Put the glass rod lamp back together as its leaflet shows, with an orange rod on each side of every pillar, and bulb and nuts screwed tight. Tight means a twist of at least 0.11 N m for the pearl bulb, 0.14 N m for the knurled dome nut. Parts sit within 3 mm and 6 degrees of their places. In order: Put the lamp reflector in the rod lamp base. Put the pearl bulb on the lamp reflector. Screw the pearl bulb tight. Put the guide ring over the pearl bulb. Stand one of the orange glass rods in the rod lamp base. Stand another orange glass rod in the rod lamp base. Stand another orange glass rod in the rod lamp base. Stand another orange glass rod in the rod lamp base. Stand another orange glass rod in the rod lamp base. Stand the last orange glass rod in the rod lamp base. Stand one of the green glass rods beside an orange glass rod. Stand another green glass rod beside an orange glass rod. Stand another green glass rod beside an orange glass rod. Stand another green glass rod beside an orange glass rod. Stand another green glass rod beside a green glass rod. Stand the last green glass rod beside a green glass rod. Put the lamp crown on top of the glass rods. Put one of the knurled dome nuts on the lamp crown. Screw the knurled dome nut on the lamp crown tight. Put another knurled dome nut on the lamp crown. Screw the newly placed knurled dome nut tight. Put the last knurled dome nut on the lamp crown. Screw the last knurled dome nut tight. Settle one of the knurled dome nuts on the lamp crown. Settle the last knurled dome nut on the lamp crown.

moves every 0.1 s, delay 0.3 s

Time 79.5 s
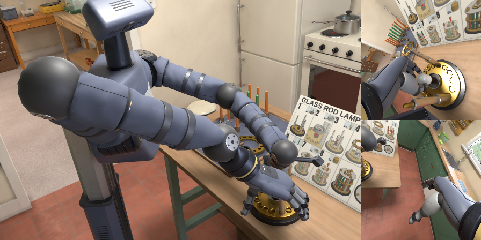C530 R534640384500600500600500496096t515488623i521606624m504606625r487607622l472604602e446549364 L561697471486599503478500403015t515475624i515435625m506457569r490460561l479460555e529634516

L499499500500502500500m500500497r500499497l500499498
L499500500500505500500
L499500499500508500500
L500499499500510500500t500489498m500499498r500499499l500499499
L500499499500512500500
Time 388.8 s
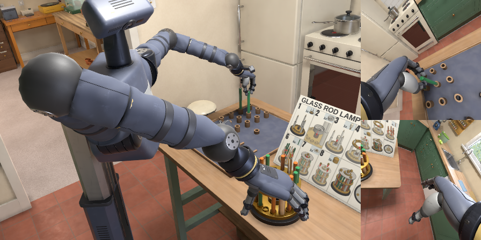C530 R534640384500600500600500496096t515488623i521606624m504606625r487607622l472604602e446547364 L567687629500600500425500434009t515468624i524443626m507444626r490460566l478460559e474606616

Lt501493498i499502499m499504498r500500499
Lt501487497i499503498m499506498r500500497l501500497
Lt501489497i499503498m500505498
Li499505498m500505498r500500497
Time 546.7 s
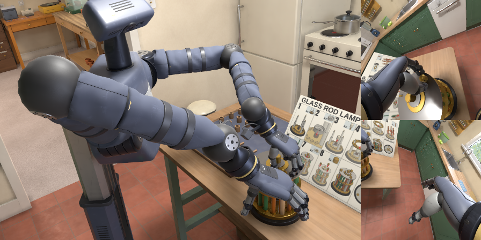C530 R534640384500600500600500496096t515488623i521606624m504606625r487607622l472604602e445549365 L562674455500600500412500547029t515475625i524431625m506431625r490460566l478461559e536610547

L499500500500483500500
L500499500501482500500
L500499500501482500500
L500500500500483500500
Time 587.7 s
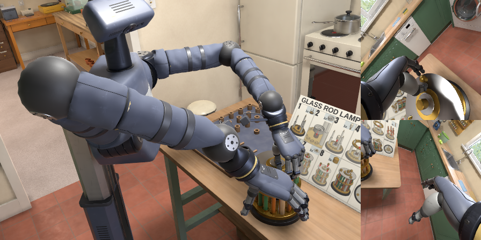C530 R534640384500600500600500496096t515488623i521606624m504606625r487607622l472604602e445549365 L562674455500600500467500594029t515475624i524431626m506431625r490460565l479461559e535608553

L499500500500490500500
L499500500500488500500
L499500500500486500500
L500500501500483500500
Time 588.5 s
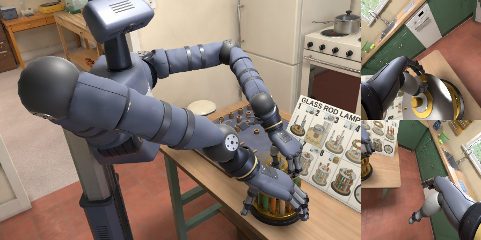C530 R534640384500600500600500496096t515488623i521606624m504606625r487607622l472604602e445549365 L562674455500600500438500578029t515475624i524431626m506431625r490460566l479461559e535607552

L500500500500482500500
L500500500500482500500
L500500500500482500500
L500500500501482500500
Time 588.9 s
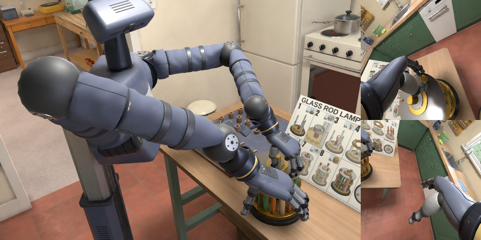C530 R534640384500600500600500496096t515488623i521606624m504606625r487607622l472604602e445549365 L562674455500600500421500562029t515475624i524431626m506431625r490460566l479461559e536608550

L500500500501483500500
L500500500500483499500
L500501500500482499500
L499501500500482500500
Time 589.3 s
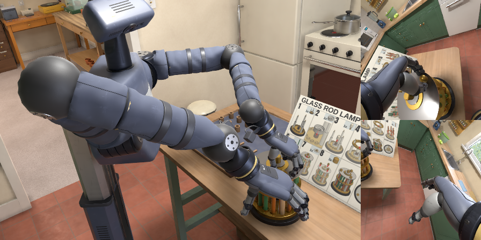C530 R534640384500600500600500496096t515488623i521606624m504606625r487607622l472604602e445549365 L562674455500600500406500535029t515475624i524431626m506431625r490460566l479461559e536609544

L499500500500483500500
L500500500501483500500
L500500500501482500500
L500500500500482500500
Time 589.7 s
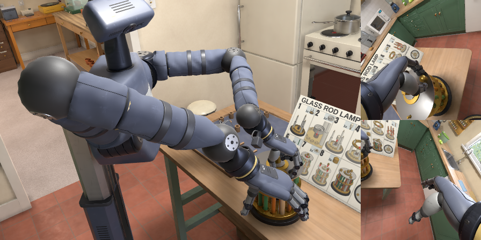C530 R534640384500600500600500496096t515488623i521606624m504606625r487607622l472604602e445549365 L562674455500600499400501509029t515475624i524431626m506431625r490460566l479461559e537611537

L500500500500482500500
L500500501500483500500
L500500500500483500500
L500500500500482500500e497511485
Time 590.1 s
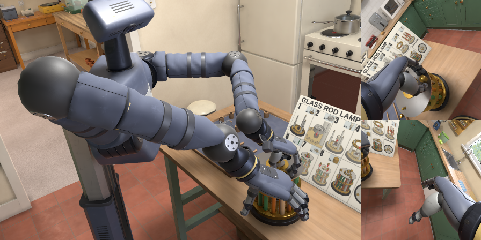C530 R534640384500600500600500496096t515488623i521606624m504606625r487607622l472604602e445549365 L562674455500600500402500481029t515475624i524431626m506431625r490460566l479461559e536612530

L500501500500482500500
L500501501501483500500
L500500501501483500500e496508485
L499499500500482500500
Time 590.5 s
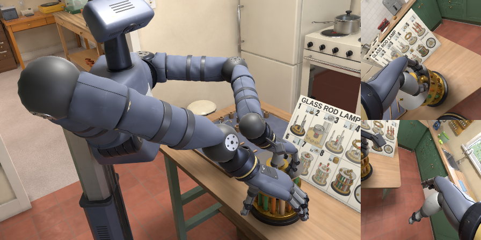C530 R534640384500600500600500496096t515488623i521606624m504606625r487607622l472604602e445549365 L562675455500600499410500456029t515475624i524431626m506431625r490460566l479461559e535615524

L500500500500482500500
L500500500500483500500
L500500500500484500500
L500500500500485500500
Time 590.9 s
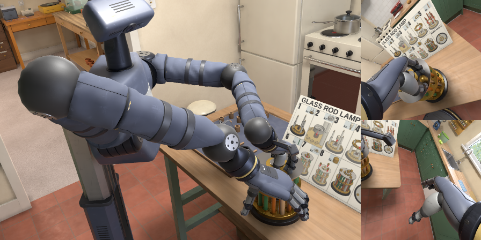C530 R534640384500600500600500496096t515488623i521606624m504606625r487607622l472604602e445549365 L562675455500600500425500434029t515475624i524431626m506431625r490460566l479461559e534618518

L500500500500487500500
L500499500500491500500
L500499500500494500500e499497495
L500499500500496500500
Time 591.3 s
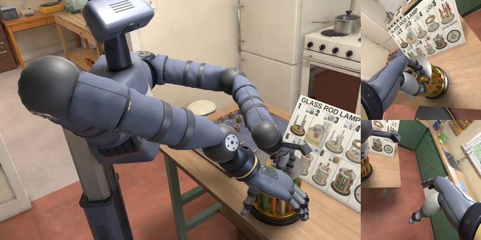C530 R534640384500600500600500496096t515488623i521606624m504606625r487607622l472604602e445549365 L562675455500600500442500419029t515475624i524431626m506431625r490460566l479461559e532620513

hold
hold
hold
Lt500496500i500506500m500505500
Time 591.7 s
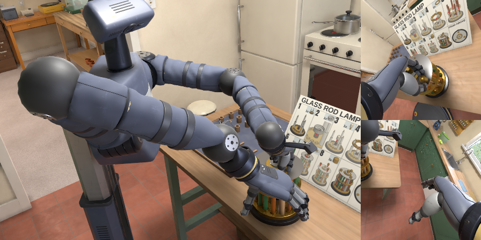C530 R534640384500600500600500496096t515488623i521606624m504606625r487607622l472604602e445549365 L562674455500600500447500415029t515475624i524431626m506431625r490460566l479461559e532619511

hold
Lt500496500i500506500m500505500
Lt500496500i500507499m500505500
Li500506500m500505500
L500500501t500501500i500506500m500505500
Li499500500m500503500
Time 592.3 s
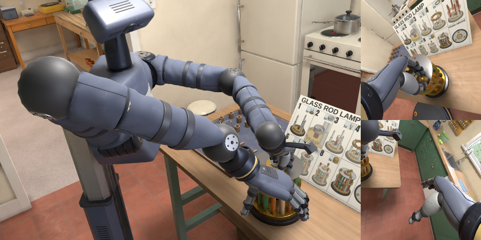C530 R534640384500600500600500496096t515488623i521606624m504606625r487607622l472604602e445549365 L562674455500600500447500415020t515472624i524437626m506436625r490460566l479461559e532619511

Lt501491498i499504498m500503498r500500499
Lt502481495i498507497m499506497r500500497l500500498
Lt503475492i498511496m499509496l501500497
Lt502477492m499509496r500500497
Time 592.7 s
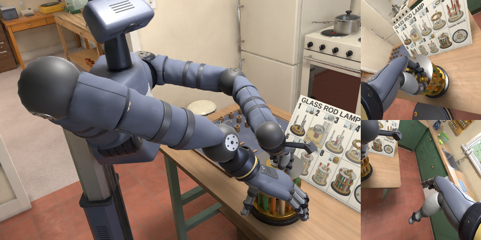C530 R534640384500600500600500496096t515488623i521606624m504606625r487607622l472604602e445549365 L562674455500600500447500415017t515473624i524441626m506440626r490460566l479461559e532619511

L500500501t502477492i498512495m500510495r500500497l501499497
hold
Lr500500497l500500498
Li498512496r500500497l500500498
hold
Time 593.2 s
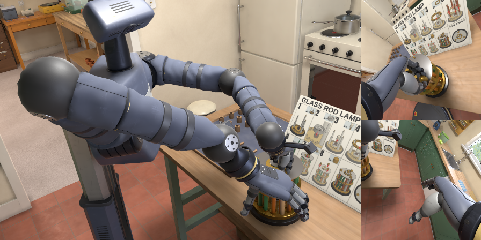C530 R534640384500600500600500496096t515488623i521606624m504606625r487607622l472604602e445549365 L562674455500600500447500415013t515469624i524441625m506441625r490460561l479460555e532619511

hold
L500500501500502500500i497511496r500499498l500499498
L500500501500504500500
L501500501500506500500
L501500500500509500500t501481494i498510497m499508497r500499499l500499499
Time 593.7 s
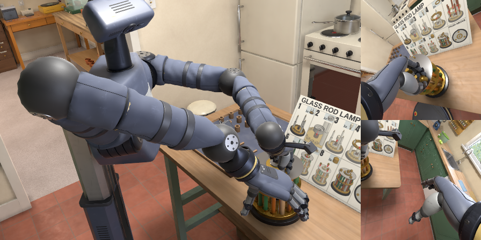C530 R534640384500600500600500496096t515488623i521606624m504606625r487607622l472604602e445549365 L562674455500600500447500415013t515469624i525442625m506441625r490460559l479460553e532619511

L500500500500511500500t501483495i498509497m499506498
L500500500500513500500t501480494i498510497m500508497r499499499
L500500500500515500500t502480493i498511496r499499499
L500500500500515500500r499498499
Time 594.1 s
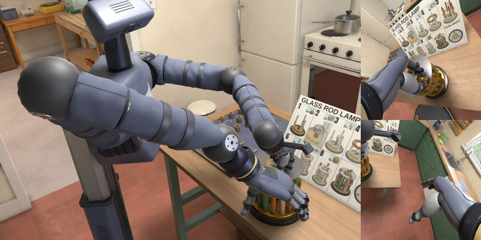C530 R534640384500600500600500496096t515488623i521606624m504606625r487607622l472604602e445549365 L562674455500600500438500422013t515470624i524441626m506441625r490459557l479459551e533618514

L500500500500515500500t501484495i499509497m499506497
L500499500500515500500
L500499500500515500500
L500499500500515500500
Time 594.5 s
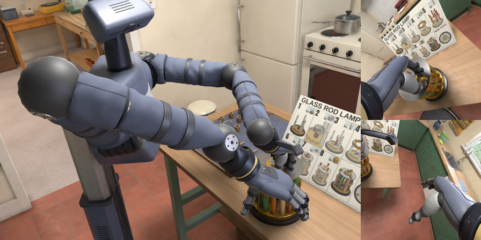C530 R534640384500600500600500496096t515488623i521606624m504606625r487607622l472604602e445549365 L562674455500600500423500437013t515469624i524441626m507441625r490457556l478459551e534616519

L500499501500514500500e502504513
L500499501500513500500
L500500500500511500500
L500500501500509500500t501483495m500507497
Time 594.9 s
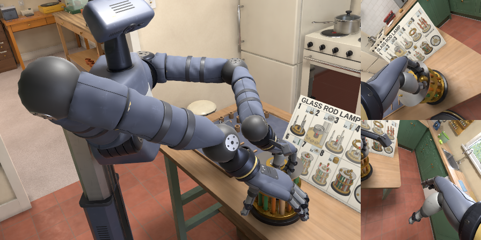C530 R534640384500600500600500496096t515488623i521606624m504606625r487607622l472604602e445549365 L562674455500600500410500456013t515469624i524441626m506441625r489457556l478459551e535615524

L500500501500507500500
L500500500500505500500i498510496
Lt500482494i497510496
Lt500484495i498509496m500505497
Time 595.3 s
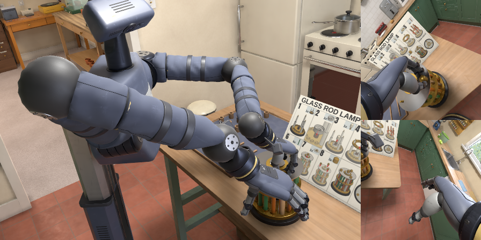C530 R534640384500600500600500496096t515488623i521606624m504606625r487607622l472604602e445549365 L562674455500600500404500471013t515469624i525441626m506441625r489457556l478459551e536615528

Lt500483495m500506498
Lt500484495m500505498
Lt500483495i498510497m500506498
Lt500481494i497511497m500507497
Lt501478492i497513496m500509496
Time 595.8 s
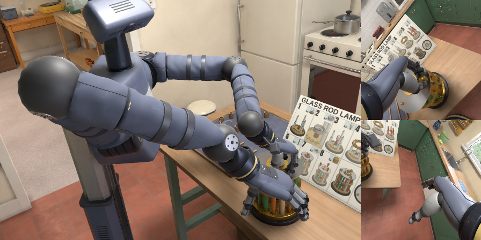C530 R534640384500600500600500496096t515488623i521606624m504606625r487607622l472604602e445549365 L562674455500600500404500473013t515469624i525441625m506441625r489457556l478459551e536614528

L500500500500502500500i497513495
L499500500500504500500
L499499500500507500500
L500499500500509500500t500481493i497512495m499508496
L500499500500512500500t500483495i497511496m500507497
L500499501500513500500t500485495i498510496m500506497
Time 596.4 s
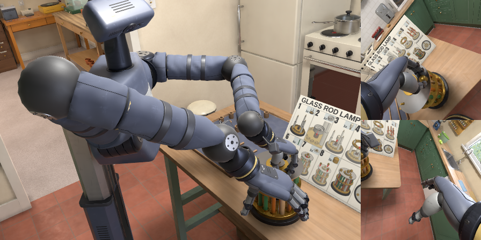C530 R534640384500600500600500496096t515488623i521606624m504606625r487607622l472604602e445549365 L562674455500600500403500477013t515469624i524441626m506441625r489457556l478459551e536614530

L500499501500514500500t500484495
L500499501500515500500
L500499501500515500500t500481494i498511496m500507497
L500499500500515500500t500479493i497513496m499508496
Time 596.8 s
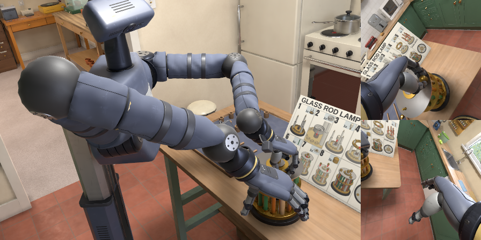C530 R534640384500600500600500496096t515488623i521606624m504606625r487607622l472604602e445549365 L562674455500600500400500492013t515469624i524441626m506441625r489457556l478459551e536613533

L500499500499515500500t500478492i497513495m499509496
L500499500499515500500
L500499501500515500500
L500499500500514500500
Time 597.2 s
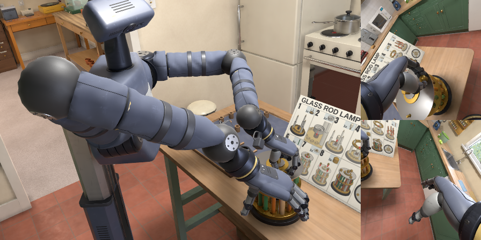C530 R534640384500600500600500496096t515488623i521606624m504606625r487607622l472604602e445549365 L562674455500600500402500518013t515469624i524441626m506441625r489457556l478459551e536611540

L500499500500511500500
L500499501500509500500
L500499500500507500500
L500498500500505500500t497479492
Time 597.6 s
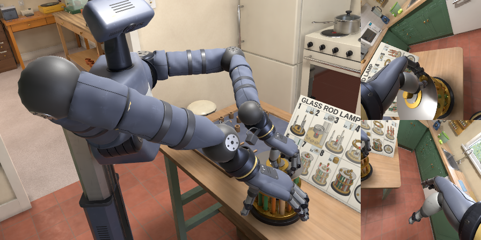C530 R534640384500600500600500496096t515488623i521606624m504606625r487607622l472604602e445549365 L562674455500600500407500538012t517468624i524441625m505442625r489457556l478459551e536611545

hold
hold
hold
hold
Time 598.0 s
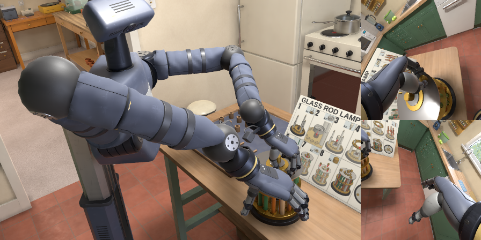C530 R534640384500600500600500496096t515488623i521606624m504606625r487607622l472604602e445549365 L562674455500600500411500546012t517468624i524441625m505442625r489457556l478459551e536610546

hold
L501497500t496479492
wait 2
L500498500500502500500
L500498500500504500500
L500498500500506500500t495479492
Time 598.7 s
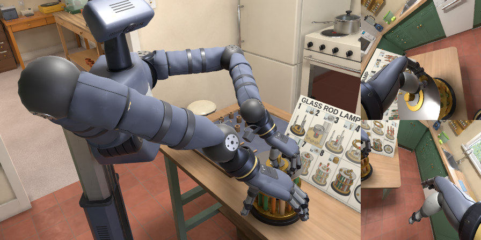C530 R534640384500600500600500496096t515488623i521606624m504606625r487607622l472604602e445549365 L562674455500600500411500546012t516468624i524441625m505442625r489457556l478459551e536610546

L500497500499508500500
L501497500499510500500
L501498500500512499500
L501498500500512499500
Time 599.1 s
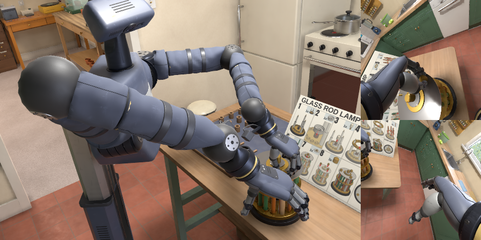C530 R534640384500600500600500496096t515488623i521606624m504606625r487607622l472604602e445549365 L562674455500600500414500552012t516468624i524441625m505442625r489457556l478459551e536610547

L501498500500512500500
L501497500499511500500
L501497500499509500500
L501497500500506500500
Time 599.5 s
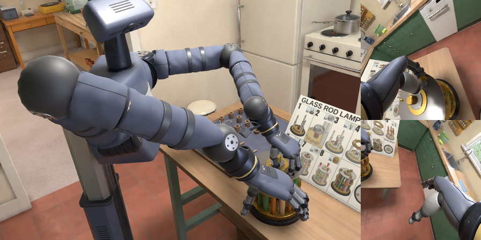C530 R534640384500600500600500496096t515488623i521606624m504606625r487607622l472604602e445549365 L562674455500600500424500565012t516469624i524441625m505442625r489457556l478459551e536609550

L501497500500504500500
hold
hold
Lt494479492m501508496
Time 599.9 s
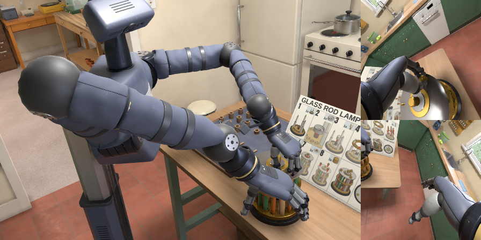C530 R534640384500600500600500496096t515488623i521606624m504606625r487607622l472604602e445549365 L562674455500600500432500574012t516469624i524441625m505442625r489457556l478459551e535609551

hold
hold
L500497500500503499500
L500497500500505499500
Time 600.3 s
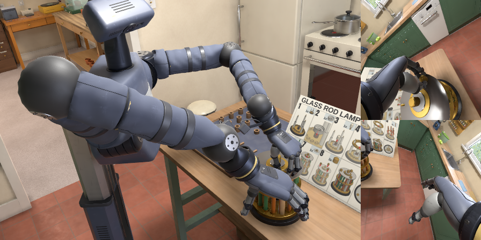C530 R534640384500600500600500496096t515488623i521606624m504606625r487607622l472604602e445549365 L562674455500600500433500574012t516469624i524441625m506441625r489457556l478459551e535609552

L500497499500508500500
L500497500500510500500
L500497500499512500500
L500498500499514500500
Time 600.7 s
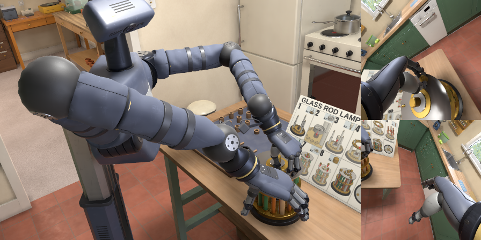C530 R534640384500600500600500496096t515488623i521606624m504606625r487607622l472604602e445549365 L562674455500600500438500578013t516469624i524441625m506441625r489457556l478459551e535609552

L499498499500513500500
L499498499500511500500
L498498499500508500500t499480493i497514495m500507497
L497498500500506500500t505482494i497515494
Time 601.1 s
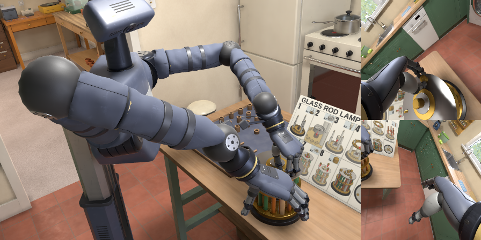C530 R534640384500600500600500496096t515488623i521606624m504606625r487607622l472604602e445549365 L562674455500600500453500588012t512468624i525441626m507442625r489457556l478459551e535608553

Lt510486496m499505497
hold
Lt511485496i496516494
hold
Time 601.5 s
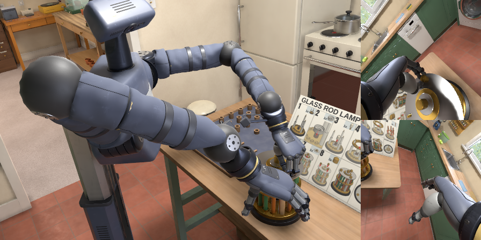C530 R535641384500600500600500496096t515488623i521606624m504606625r487607622l472604602e445549365 L563674455501600500461500592006t505464622i525441625m507444624r489457556l478459551e535608553

Lt512484495
hold
Lt509488497i496513495m500503499
Lt503496499i498504499m500501500
Lt500501500i500499500m500499500
Lt500502500i500498500m500498500
Lt501503500i500497500m500496500
Lt501504500i500496500m500496500
Lt505509501i499492499m500490500r500502504l500500503
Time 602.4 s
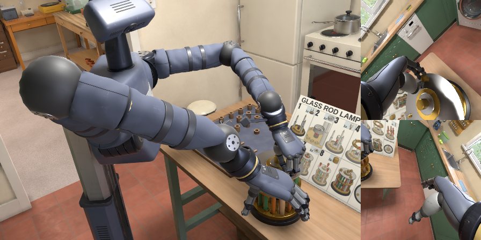C530 R535640384500600500600500496096t515488623i521606624m504606625r487607622l472604602e445549365 L563674455501600500461500592009t506466623i526439626m506444624r489457556l478459551e535608553

Lt508510501m500489500r500501503l500501503
Lt507506502i498496500m500490501r500502507l501502506
Lt505501501i499499500m500497501r500500504l500501504
Lr500501503l500500503
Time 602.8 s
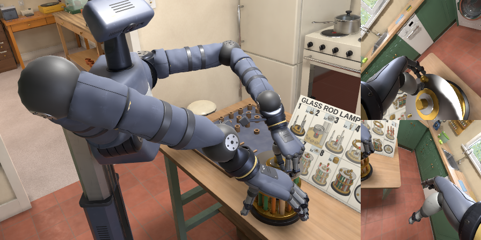C530 R534640384500600500600500496096t515488623i521606624m504606625r487607622l472604602e445549365 L562674455500600500461500592023t508473623i525434626m506436624r490458558l478459552e535608553

Lr500500502l500500502
Lr500500502
hold
Lr500500502l501500501
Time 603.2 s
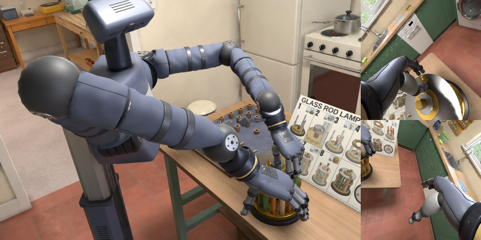C530 R534640384500600500600500496096t515488623i521606624m504606625r487607622l472604602e445549365 L562674455500600500461500592030t515476624i524431625m506431625r490459563l478460558e535608553

L500500500
hold
Lr500501501l500501501
hold
L500501500
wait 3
L500500500500498500500
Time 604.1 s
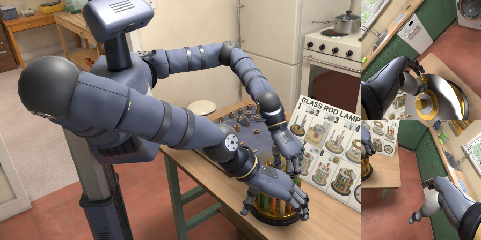C530 R534640384500600500600500496096t515488623i521606624m504606625r487607622l472604602e445549365 L562674455500600500461500592029t515476624i524431625m506431625r490460566l479461560e535608553

L500500500500495500500
L500500501500492500500
L500500501500489500500
L500500501500486500500
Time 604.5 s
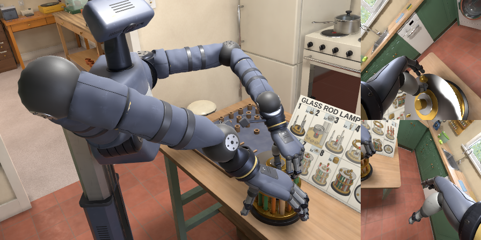C530 R534640384500600500600500496096t515488623i521606624m504606625r487607622l472604602e445549365 L562674455500600500458500591029t515476624i524431625m506431625r490460566l479461560e535608553

L499500500500484500500
L499499500500483500500
L499499500500483500500
L500500500500483500500
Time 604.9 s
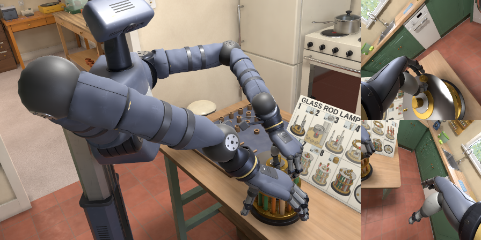C530 R534640384500600500600500496096t515488623i521606624m504606625r487607622l472604602e445549365 L562674455500600500440500580029t515476624i524431625m506431625r490460566l479461560e535608552

L500500499500484500500
L500500500500486500500
L500501500500489500500
L499500499500492500500
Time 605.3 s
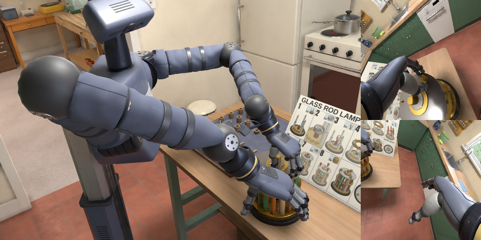C530 R534640384500600500600500496096t515488623i521606624m504606625r487607622l472604602e445549365 L562674455500600500422500563029t515476624i524431625m506431625r490460566l479461560e536609550

L499499499500494500500
hold
L500500500
hold
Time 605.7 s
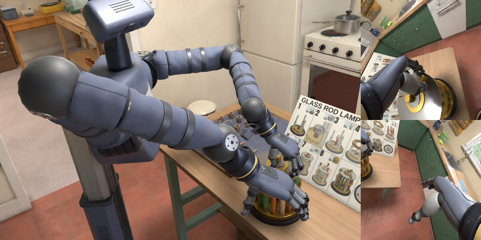C530 R534640384500600500600500496096t515488623i521606624m504606625r487607622l472604602e445549365 L561674455500600499414500551029t515476624i524431625m506431625r490460566l479461560e536610547

hold
Lt500496500i500504500m500504500
Lt500495500i500505500
Lt500495500m500504500
Lt500496500i500505500m500504500
Lt500496500i500505500m500504500
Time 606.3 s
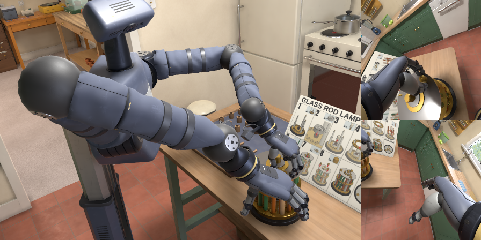C530 R534640384500600500600500496096t515488623i521606624m504606625r487607622l472604602e445549365 L561674455500600500414500551026t515474624i524433625m506433625r490460566l479461560e536610547

Lt500501500i500505500m500504500
Lt500501500i500505500m500505500
Lt501493498i499503499m500502499
Lt502482495i498507497m500506497r500500497l500499498
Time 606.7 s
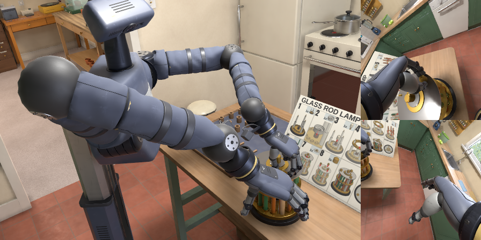C530 R534640384500600500600500496096t515488623i521606624m504606625r487607622l472604602e445549365 L561674455500600500414500551017t515470625i524439626m506437625r490460566l479461560e536610547

Lt503472490i497511495m500510494l501500497
Lt503472489i498513495m500512494
Lt503473489i498514495m499513494r500500497l501499497
Lm499513494l501500497
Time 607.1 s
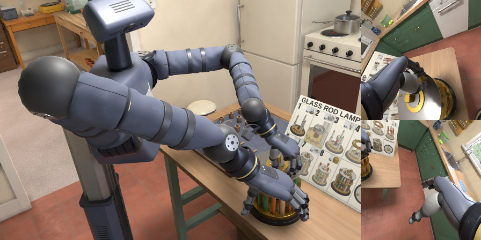C530 R534640384500600500600500496096t515488623i521606624m504606625r487607622l472604602e445549365 L562674454500600500414500551015t515470624i524441625m506439625r490460566l479461559e536610547

Li497513495r500500497
Lr500499497l500500498
hold
Lr500499497l500499498
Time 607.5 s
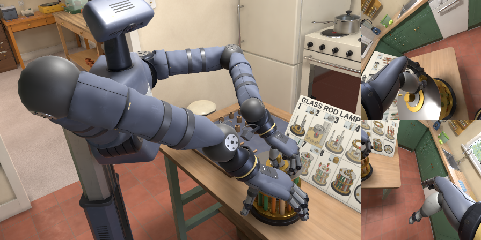C530 R534640384500600500600500496096t515488623i521606624m504606625r487607622l472604602e445549365 L561674455500600500414500551012t515468624i525441625m506439625r490460561l479461555e536610547

hold
L500500500500501500500
L500500500500503500500r500499498l500499499
L500500500500504500500
L500500500500505500500
